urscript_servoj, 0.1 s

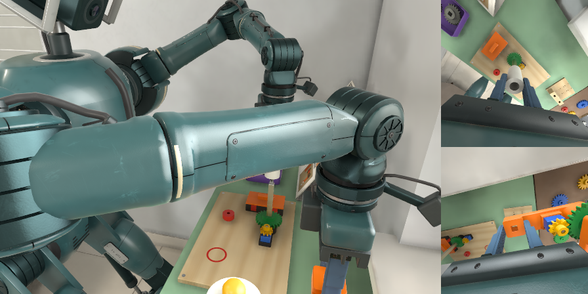R joints 111 35 -108 78 -72 88 -139, 541 -209 933, 0 0 -100, 0 -100 0, 39. L joints 123 29 -114 102 117 -79 93, 436 106 946, 0 0 -100, 49 -87 0, 32. Torso joints 281. Base. Camera 483 -530 1253, -23 88 -42, 97 25 0
servoj([1.9334, 0.6048, -1.8800, 1.3646, -1.2608, 1.5388, -2.4329]) # right
rq_move(164) # right
servoj([2.1465, 0.5095, -1.9832, 1.7731, 2.0416, -1.3847, 1.6282]) # left
rq_move(181) # left
set_torso([0.281])
set_base([0.000, 0.000, 0.0000])

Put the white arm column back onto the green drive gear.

servoj([1.9359, 0.6007, -1.8816, 1.3630, -1.2623, 1.5448, -2.4311]) # right
rq_move(187) # right
servoj([2.1405, 0.5137, -1.9876, 1.7840, 2.0327, -1.3750, 1.6344]) # left
rq_move(204) # left
